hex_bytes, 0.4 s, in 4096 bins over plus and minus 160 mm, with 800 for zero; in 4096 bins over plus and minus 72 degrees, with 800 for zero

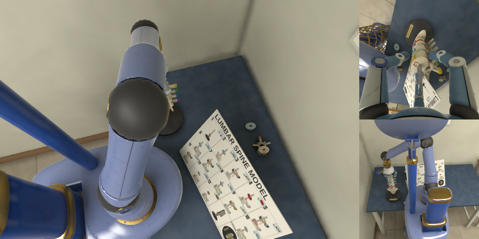R -99 729 463, 2 100 -1, 98 -2 20, 50, tips 0 -33 147, 28 16 147, -30 17 147. Base. Camera 1001, -3 91 42, 100 3 0

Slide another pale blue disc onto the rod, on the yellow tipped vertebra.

8007E07F6800800800A4E80080080080080080080C7FB7FF800800800
